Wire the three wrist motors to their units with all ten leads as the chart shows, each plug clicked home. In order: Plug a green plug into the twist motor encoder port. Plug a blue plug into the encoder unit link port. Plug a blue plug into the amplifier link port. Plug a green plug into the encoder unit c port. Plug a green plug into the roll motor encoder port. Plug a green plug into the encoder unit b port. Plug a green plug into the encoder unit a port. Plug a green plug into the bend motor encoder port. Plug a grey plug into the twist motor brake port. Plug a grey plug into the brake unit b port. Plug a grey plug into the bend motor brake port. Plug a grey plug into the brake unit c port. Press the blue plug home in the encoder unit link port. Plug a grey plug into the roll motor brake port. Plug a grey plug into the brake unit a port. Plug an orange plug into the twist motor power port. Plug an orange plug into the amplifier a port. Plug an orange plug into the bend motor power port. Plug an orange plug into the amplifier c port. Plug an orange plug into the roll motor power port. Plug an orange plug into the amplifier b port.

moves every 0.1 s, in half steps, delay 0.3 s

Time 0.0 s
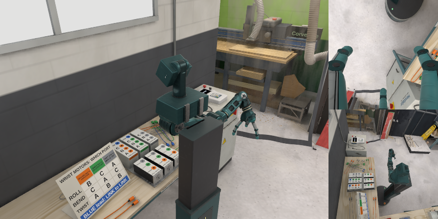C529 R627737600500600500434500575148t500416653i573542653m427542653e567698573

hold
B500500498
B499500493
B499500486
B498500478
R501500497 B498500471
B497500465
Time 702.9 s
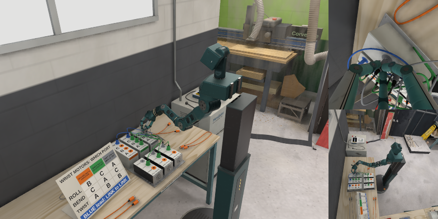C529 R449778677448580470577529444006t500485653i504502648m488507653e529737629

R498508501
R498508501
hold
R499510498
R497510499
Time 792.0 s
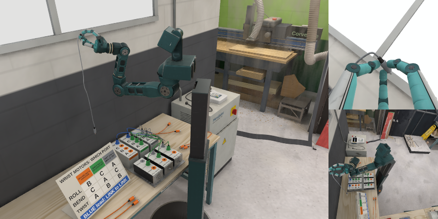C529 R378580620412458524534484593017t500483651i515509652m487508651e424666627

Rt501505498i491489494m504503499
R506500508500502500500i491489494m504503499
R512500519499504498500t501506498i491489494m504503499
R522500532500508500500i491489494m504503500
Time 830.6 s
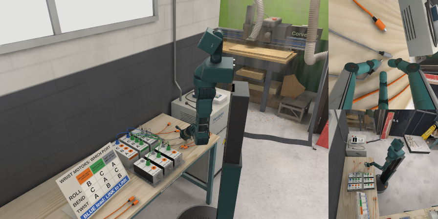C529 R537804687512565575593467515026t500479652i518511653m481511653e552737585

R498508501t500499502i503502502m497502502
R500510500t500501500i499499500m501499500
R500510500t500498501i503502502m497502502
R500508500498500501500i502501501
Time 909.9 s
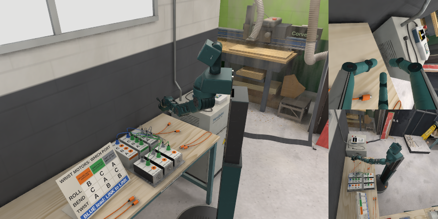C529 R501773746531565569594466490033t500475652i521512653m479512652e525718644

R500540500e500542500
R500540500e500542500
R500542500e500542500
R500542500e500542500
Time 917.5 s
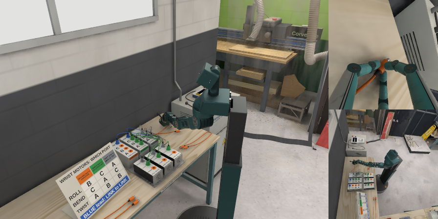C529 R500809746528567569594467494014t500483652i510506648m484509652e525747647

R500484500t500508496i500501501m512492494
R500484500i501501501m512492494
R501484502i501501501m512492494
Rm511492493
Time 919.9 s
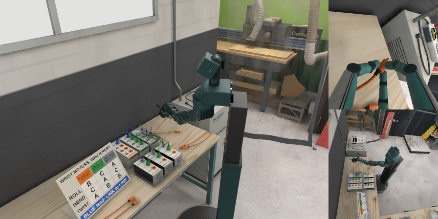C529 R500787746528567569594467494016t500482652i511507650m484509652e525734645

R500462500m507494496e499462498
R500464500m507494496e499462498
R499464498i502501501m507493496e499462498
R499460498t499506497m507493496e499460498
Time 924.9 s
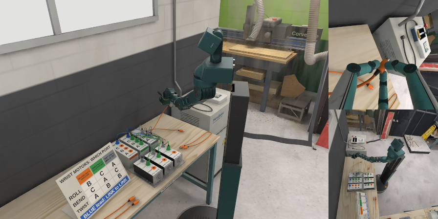C529 R503757742526573563596472492015t500482652i510506649m484509652e527705643

R534502451484508518500t499514493m516486489
R534504451485508515500t499513494i495497497m515486490
R532504452485508515500t499512494i497498498m514487491
R529504451485506515500t499512494i497499499m513487491
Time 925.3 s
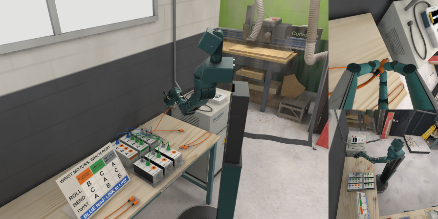C529 R510758732519584552598484489013t500483652i508505648m484509652e534713638

R528502452487506516500t499511494i498499499m513487491
R527504450488506514500t499512494m513487491
R528504447486506514500t499512495i499499500m513487491
R525504444486506514500t499511495i501501501m513487491
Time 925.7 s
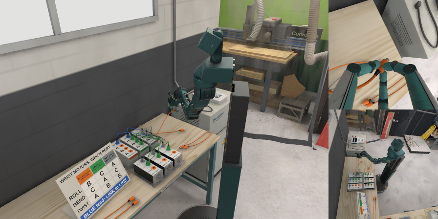C529 R516759721512590541599494485013t500483652i508504648m484509652e540719632

R523504445488506514500t499512494i499500500m514486490
R519506447488506514500t499510495i501501500m511488492
R517508447488506514500t499508496i502502501m509489494
R516510446488506514500t499508496m509490494
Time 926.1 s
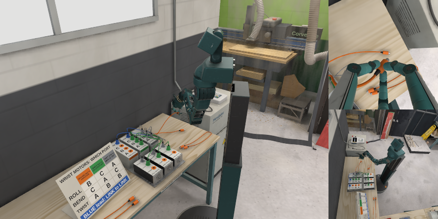C529 R521760710503594533598503481013t500483652i508505648m484509652e545724626

R516510444489506515500t499510495m511488493
R513510443489506515500t499510495i499500500m511488492
R511510443488506514500t499507497i502501501m507492495
R509510442488506514500i501501501m508491495
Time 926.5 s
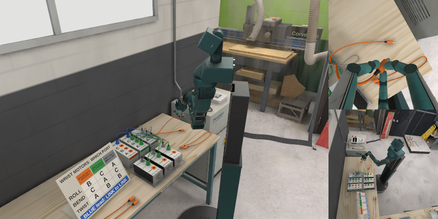C529 R525762698495597525596511476015t500482652i511506649m484509652e549729618

R509508442489508515500t499509496i498499499m510490494
R507508443487508516500t499507497i500501500m508491495
R505508444487508516500t499507497m508491495
R503510445489508515500t499509496i498500499m509490494
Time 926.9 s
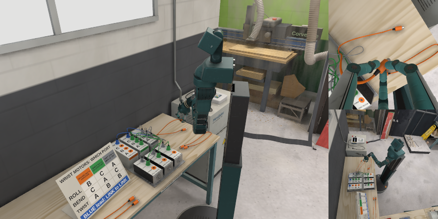C529 R527764686485597518594520471016t500482652i512507650m484509652e552733609

R500510444489508515500t499507497i500501500m508491495
R496510443487508516500t499509496i497499499m510490494
R493510442487508516500t499510495i495498498m511489493
R491512443487508516500t499511495i494497498m512488493
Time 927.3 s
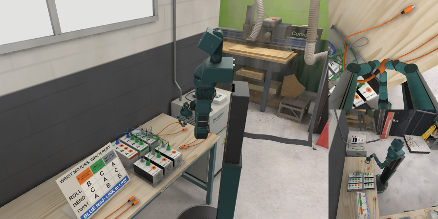C529 R528766673475596511589528463016t500482652i511507649m484509651e553735599

R491514441487508516500t499511495i495498498m512488493
R489512442487508516500t499511495i497499498m512488492
R487512443487510516500i498499499m512488493
R484512446487510516500t499510495i499500499m512488492
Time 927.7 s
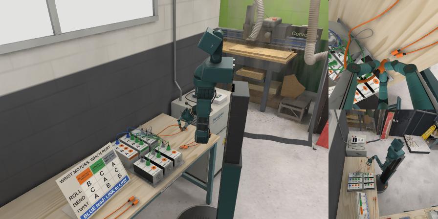C529 R526768661464593504583534455014t500483652i509505649m484509652e553737588

R484512446487510516500t499510496i499500500m511488493
R482512447486510519500t499510496i499500500m511488493
R480510448486512519500t499510496i499500500m511488493
R479510448485512517500t499510495i500501500m511488493
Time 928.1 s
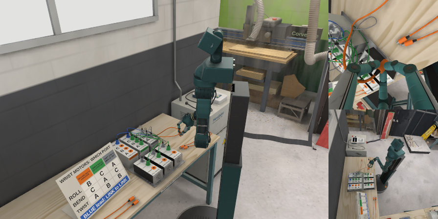C529 R523770649454589499575539446014t500483652i509505649m484509652e551737577

R478510446485512517500t499510495i500501500m511488493
R478512446485514517500t499509495i501501500m510488493
R476514447485514517500m510488493
R475518450485514515500t499509496i500501500m511488493
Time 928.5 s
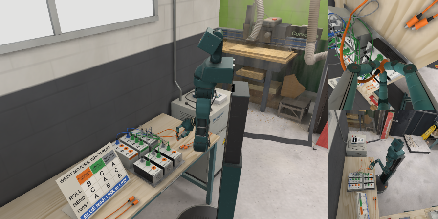C529 R519772638442582495564541436014t500483652i509505649m484509652e549736566

R475522454485512515500t499511495i498500499m512487492
R481518465488508512500t499510495i496498498m511490493
R488510477492506508500t499508497i499500500m509491495
R495504489t499510496i498499500m511489494
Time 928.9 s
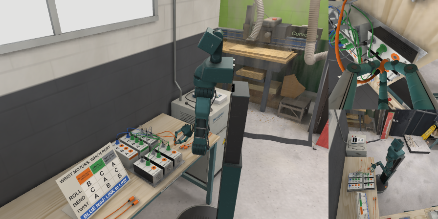C529 R513775627433573492552540425015t500483652i510506649m484509652e546733555

Rt499511495i497498498m512488492
Rt499511495i497498498m512488492
Rt499510495i498499499m511488493
Rt499510495i499500500m511489493
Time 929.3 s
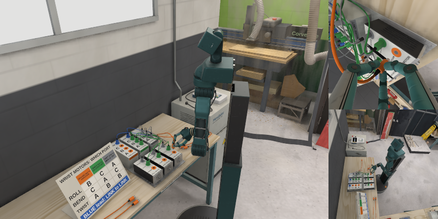C529 R511777622429570492548539421014t500483652i509505649m484509652e544732550

Rt499510495m511489493
R500500500499500498500t499510495m511489493
R500502500502500495500t499510495m511489493
R500506500503500492500t499510495m511489493
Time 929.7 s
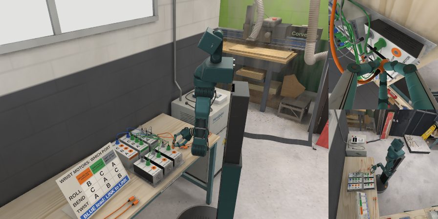C529 R511777622429570491548539421013t500483652i508505648m484509652e544732550

R501508497502500490500t499510496m511488493
R502506499502502490500t499510496m511488493
R503506501503502492500t499510495i500501500m511488493
R503506501503500492500t499510495m511488493
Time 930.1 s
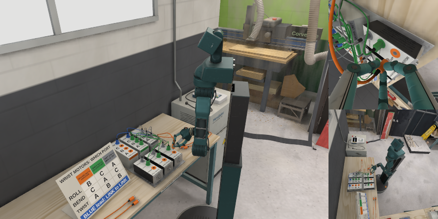C529 R511778622432573492549538422013t500483652i508505648m484509652e545731549

R503508501502500490500t499510495m510489493
R500508500503500492500t499510495m510488493
R500508500t499510495m511488493
R499508498501500497500t499510495m511488493
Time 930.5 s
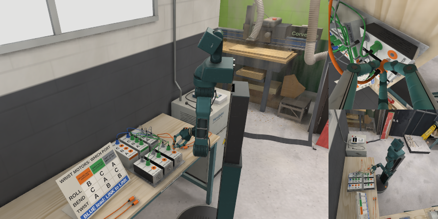C529 R512780622437577494551536422014t500483652i509505648m484509652e546731548

R500508500t499510496m511488493
R500508500t499510496i499500500m511488493
R500508500t499510495i499500500m511488492
R500508500t499510495m511488493
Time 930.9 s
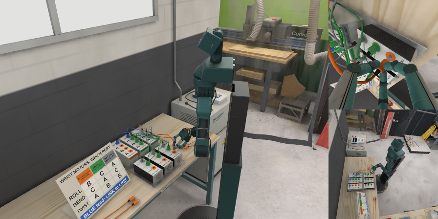C529 R512782622439579495552535422014t500483652i509505648m484509652e548731547

Rt499510495i500501500m511488493
Rt499510495m510488493
Rt499510495m510488493
Rt499510496i499500500m511488493
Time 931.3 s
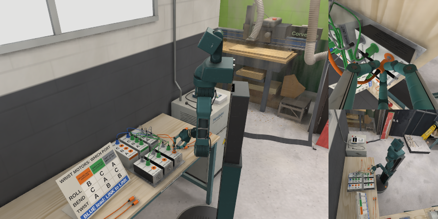C529 R512783622439579495552535422014t500483652i509505648m484509652e548731547

Rt499510496i499500500m511488493
R500502500t499510496i499500500m511488493
R500504500t499510495i499500500m511488493
R498504501t499510496i499500500m510489494
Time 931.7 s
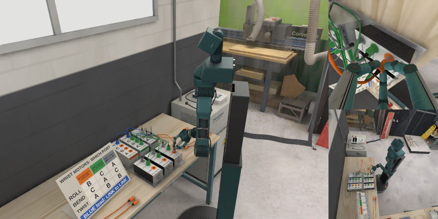C529 R512783622439579495552535422014t500483652i509505648m484509652e548731547

Rt499509496i500501500m509489494
Rt499509496i500501500m509489494
R500500500t499509496i500501500m509489494
R500502500t500506497i502501501m506494497
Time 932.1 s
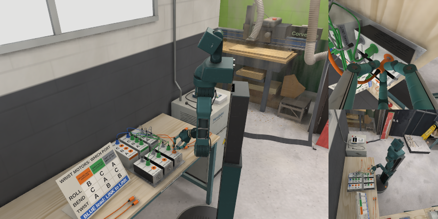C529 R512784622439579495552535422014t500483652i509505649m484509652e548731547

R500504500m506494497
Rm506494497
R500502500m507494496
Rm507493496
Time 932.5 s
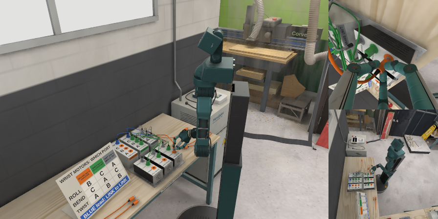C529 R512785622439579495552535422015t500483652i510506649m484509652e548731547

R500502500i499500500m508493496
R500502500m508493496
R500502500m508493496
R500502500m507493496
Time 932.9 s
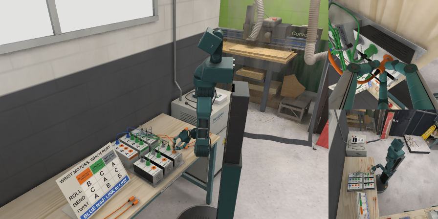C529 R512785622439579495552535422016t500483652i511506649m484509652e548731547

R500502500m507493496
R500504500m507494496
R502504499m507494496
R502504499m507494496
R500504500t500507497i499499499m509493495
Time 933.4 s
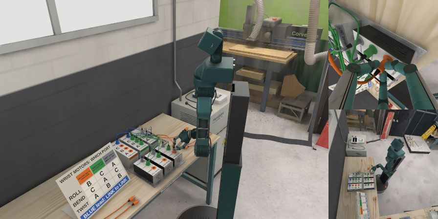C529 R512785622439579495552535422015t500482652i510506649m484509652e548731547

R500506500t499509496i497498498m510491494
Rt499510495i495497497m511490493
R500498500t499512494i494496496m513489492
Rt499512495i495497497m513489492
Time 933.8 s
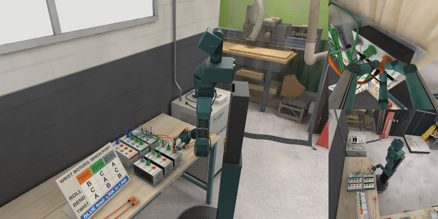C529 R512786622439579495552535422015t500482652i510506649m484509652e548731548

Rt499512495m513489492
Rt499512495m513489492
Rt499512494m513489492
Rt499512494m513489492
